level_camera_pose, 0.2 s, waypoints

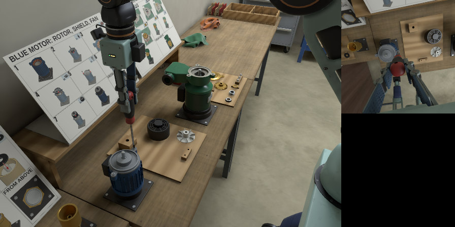R -114 407 584, -1 100 1, 34 -1 94, 31. Camera 719, 0 61 79, 100 1 0
R472602396499600501534499594031

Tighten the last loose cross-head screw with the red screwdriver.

R471601396499600501533499595000
